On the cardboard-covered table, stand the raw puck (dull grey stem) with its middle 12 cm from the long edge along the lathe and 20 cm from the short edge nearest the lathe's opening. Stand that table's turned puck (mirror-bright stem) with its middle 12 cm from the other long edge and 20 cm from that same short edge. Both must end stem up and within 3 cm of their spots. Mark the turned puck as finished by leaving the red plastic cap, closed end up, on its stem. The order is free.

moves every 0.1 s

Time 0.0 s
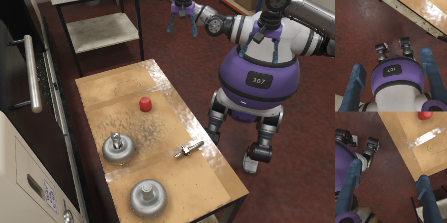C547 R515637489500600500406500534100e489614558 L580630431500600500406500534100e653604416

hold
hold
R498501498499501499500
R494502494497503498500
R489503489494504497500e496510501
R485504485492506497500e496512501
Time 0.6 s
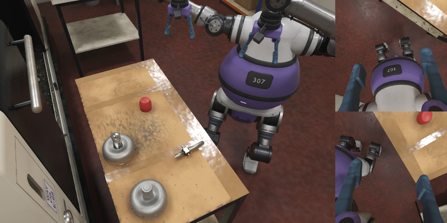C547 R512638485503600494408506538100e488617558 L580629431500600500406500534100e653604416

R481506482491508496500e494517501
R477508477489509495500e492523500
R472511473488510495500e491525496
R469513470488511494500e490528494
R467516466487512494500e490531493
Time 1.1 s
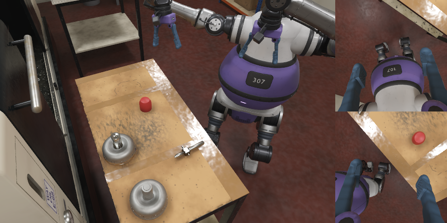C547 R498644471511595472418525552100e484629556 L580629431500600500406500534100e653604416

R465520461487512495500
R465523457487511496500e489532483
R465527453488511497500e490534478
R468529448489511498500e491532473 Le499500500
R472532444490510500500e492526469
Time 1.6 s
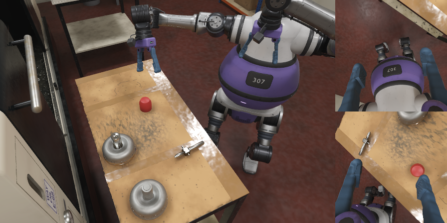C547 R481657449511587452431542560100e478648546 L580629431500600500406500534100e653604416

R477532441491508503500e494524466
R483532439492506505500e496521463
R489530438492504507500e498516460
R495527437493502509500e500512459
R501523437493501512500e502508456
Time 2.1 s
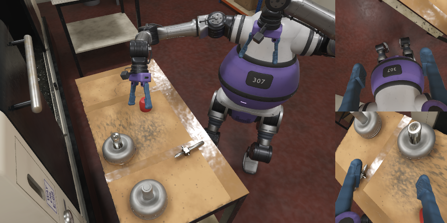C547 R473675412497579439432543559100e477658523 L580630431500600500406500534100e653604416

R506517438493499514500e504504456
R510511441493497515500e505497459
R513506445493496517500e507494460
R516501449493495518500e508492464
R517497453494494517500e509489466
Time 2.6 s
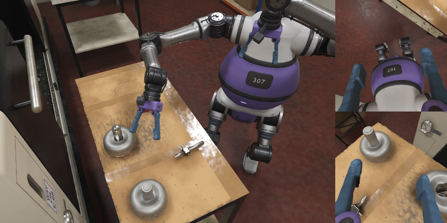C547 R479680384481569430419529551100e480657501 L580629431500600500406500534100e653604416

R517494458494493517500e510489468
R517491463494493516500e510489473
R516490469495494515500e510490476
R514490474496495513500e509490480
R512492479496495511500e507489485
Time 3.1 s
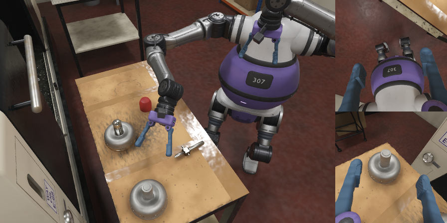C547 R488675363472554421408506538100e486651486 L580630431500600500406500534100e653604416

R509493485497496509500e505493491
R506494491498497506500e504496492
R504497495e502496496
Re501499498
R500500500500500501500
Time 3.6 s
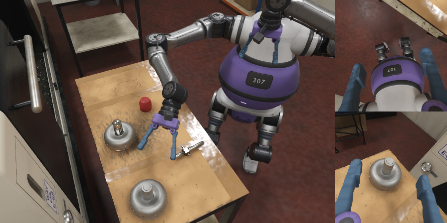C547 R491673360471550419406500534100e488649482 L580629431500600500406500534100e653604416

hold
R500500501500500500500
R499501500500500500480
R499503498
R499507497
